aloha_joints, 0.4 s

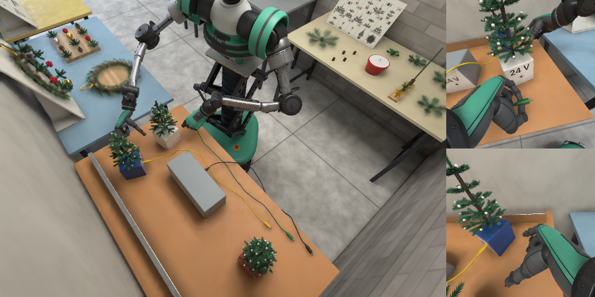R joints 57 35 -66 76 -134 26 -100, 663 -78 843, 19 72 -67, 96 -28 -2, 71, tips 15 -12 123, 15 106 124, 6 43 74, -10 41 66, -21 39 59. L joints 21 43 -42 123 31 -60 61, 414 48 821, -11 -45 -89, -99 8 8, 1, tips 18 -34 106, 20 -56 108, 6 -45 63, -10 -43 56, -22 -42 51. Torso joints 258. Base. Camera 890 621 1776, -42 -31 -85, -62 78 2
[0.359, 0.753, -0.741, 2.155, 0.534, -1.050, 1.058, 0.01, 0.018, -0.034, 0.106, 0.020, -0.056, 0.108, 0.006, -0.045, 0.063, -0.010, -0.043, 0.056, -0.022, -0.042, 0.051, 0.999, 0.617, -1.154, 1.330, -2.346, 0.456, -1.753, 0.74, 0.015, -0.012, 0.123, 0.015, 0.106, 0.124, 0.006, 0.043, 0.074, -0.010, 0.041, 0.066, -0.021, 0.039, 0.059, 0.258, 0.000, 0.000, 0.000]

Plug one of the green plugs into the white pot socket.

[0.359, 0.630, -0.714, 2.167, 0.420, -1.313, 1.329, 0.00, 0.019, -0.044, 0.101, 0.020, -0.047, 0.102, 0.006, -0.044, 0.063, -0.010, -0.043, 0.056, -0.022, -0.041, 0.051, 1.013, 0.684, -1.186, 1.418, -2.258, 0.470, -1.820, 0.74, 0.015, -0.012, 0.123, 0.015, 0.105, 0.124, 0.006, 0.043, 0.074, -0.010, 0.041, 0.066, -0.021, 0.039, 0.059, 0.258, 0.000, 0.000, 0.001]
